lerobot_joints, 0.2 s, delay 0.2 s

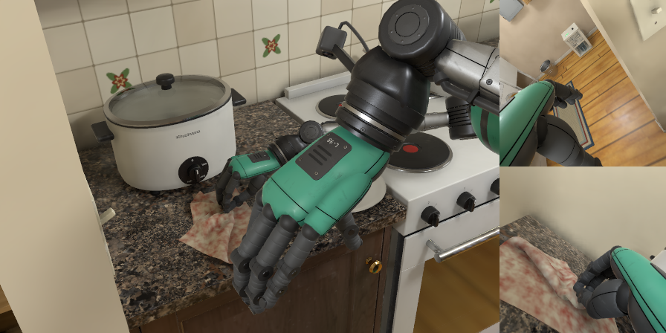R joints -42 39 46 105 95 -27 -44, 372 -567 29, 51 -4 -86, 85 -6 52, 0, tips 14 50 120, 20 56 125, 3 54 124, -12 50 122, -28 52 109. L joints 118 9 -86 84 -102 91 -106, 489 -86 332, 0 0 -100, -100 0 0, 96, tips 15 12 123, 21 -106 124, 4 -106 125, -13 -107 122, -28 -104 102. Torso joints 321. Camera 669 220 669, -34 -77 -54, -90 44 -6
{"right_j1.pos": -42.3, "right_j2.pos": 39.1, "right_j3.pos": 46.1, "right_j4.pos": 104.8, "right_j5.pos": 94.9, "right_j6.pos": -27.0, "right_j7.pos": -43.8, "right_grip.pos": 0, "right_thumb_x.pos": 14.5, "right_thumb_y.pos": 50.2, "right_thumb_z.pos": 120.0, "right_index_x.pos": 20.4, "right_index_y.pos": 56.0, "right_index_z.pos": 125.1, "right_middle_x.pos": 3.5, "right_middle_y.pos": 53.9, "right_middle_z.pos": 124.3, "right_ring_x.pos": -12.4, "right_ring_y.pos": 50.3, "right_ring_z.pos": 121.8, "right_little_x.pos": -27.7, "right_little_y.pos": 52.2, "right_little_z.pos": 109.5, "left_j1.pos": 117.8, "left_j2.pos": 8.8, "left_j3.pos": -85.7, "left_j4.pos": 83.5, "left_j5.pos": -102.2, "left_j6.pos": 91.1, "left_j7.pos": -105.9, "left_grip.pos": 100, "left_thumb_x.pos": 15.0, "left_thumb_y.pos": 12.0, "left_thumb_z.pos": 123.1, "left_index_x.pos": 21.1, "left_index_y.pos": -105.7, "left_index_z.pos": 124.2, "left_middle_x.pos": 3.9, "left_middle_y.pos": -106.2, "left_middle_z.pos": 125.3, "left_ring_x.pos": -12.6, "left_ring_y.pos": -106.9, "left_ring_z.pos": 121.5, "left_little_x.pos": -28.2, "left_little_y.pos": -104.4, "left_little_z.pos": 102.2, "t1.pos": 320.8}

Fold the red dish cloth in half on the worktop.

{"right_j1.pos": -45.9, "right_j2.pos": 45.5, "right_j3.pos": 47.3, "right_j4.pos": 104.7, "right_j5.pos": 89.6, "right_j6.pos": -29.6, "right_j7.pos": -33.5, "right_grip.pos": 0, "right_thumb_x.pos": 15.1, "right_thumb_y.pos": 39.0, "right_thumb_z.pos": 123.0, "right_index_x.pos": 20.5, "right_index_y.pos": 56.5, "right_index_z.pos": 124.6, "right_middle_x.pos": 3.8, "right_middle_y.pos": 57.5, "right_middle_z.pos": 124.8, "right_ring_x.pos": -12.4, "right_ring_y.pos": 58.4, "right_ring_z.pos": 121.8, "right_little_x.pos": -27.7, "right_little_y.pos": 58.9, "right_little_z.pos": 109.4, "left_j1.pos": 117.8, "left_j2.pos": 8.8, "left_j3.pos": -85.7, "left_j4.pos": 83.5, "left_j5.pos": -102.2, "left_j6.pos": 91.1, "left_j7.pos": -105.9, "left_grip.pos": 100, "left_thumb_x.pos": 15.0, "left_thumb_y.pos": 12.0, "left_thumb_z.pos": 123.1, "left_index_x.pos": 21.1, "left_index_y.pos": -105.7, "left_index_z.pos": 124.2, "left_middle_x.pos": 3.9, "left_middle_y.pos": -106.2, "left_middle_z.pos": 125.3, "left_ring_x.pos": -12.6, "left_ring_y.pos": -106.9, "left_ring_z.pos": 121.5, "left_little_x.pos": -28.2, "left_little_y.pos": -104.4, "left_little_z.pos": 102.2, "t1.pos": 320.8}
